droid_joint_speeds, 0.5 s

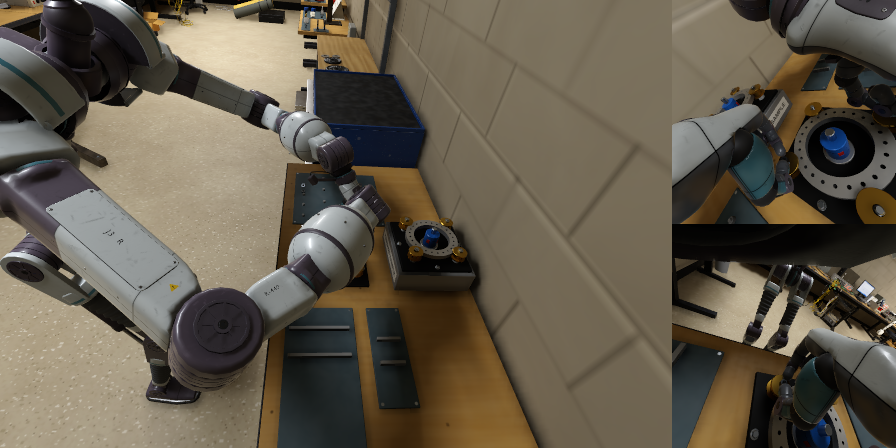R joints 87 36 -79 95 105 -95 -102, 574 -93 854, -1 -1 -100, -94 34 1, 0, tips 24 43 133, 27 73 136, 9 54 93. L joints 72 38 -63 106 47 -62 21, 701 30 855, 0 0 -100, -77 64 0, 0, tips 24 -43 134, 27 -73 136, 9 -54 93. Torso joints 481. Base. Camera 548 -707 1554, 9 74 -66, 100 -5 8

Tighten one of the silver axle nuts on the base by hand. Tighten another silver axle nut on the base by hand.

[0.00, 0.00, 0.00, 0.00, 0.00, 0.00, 0.00, 1.00, 0.000, 0.007, -0.004, 0.002, -0.011, -0.004, 0.000, 0.000, -0.006, 0.00, 0.00, 0.00, 0.00, 0.00, 0.00, 0.00, 1.00, 0.002, -0.001, -0.003, 0.001, 0.008, -0.002, 0.000, 0.000, -0.006, 0.000, 0.000, 0.000, 0.000]
